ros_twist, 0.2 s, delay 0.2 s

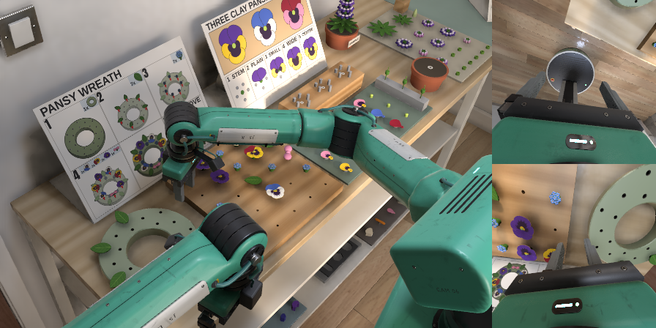R 665 -259 76, 1 0 -100, -14 99 0, 40. L 358 21 232, -1 0 -100, 0 -100 0, 110. Base. Camera 144 382 1019, 34 -60 -72, -85 -53 4

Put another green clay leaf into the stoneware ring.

right_twist: {linear: {x: -0.156, y: -0.225, z: -0.009}, angular: {x: 0.00, y: 0.01, z: 0.65}}
right_gripper: {position: 0.040}
left_twist: {linear: {x: 0.000, y: -0.002, z: 0.000}, angular: {x: 0.00, y: 0.00, z: 0.00}}
left_gripper: {position: 0.110}
cmd_vel: {linear: {x: 0.000, y: 0.000}, angular: {z: 0.00}}
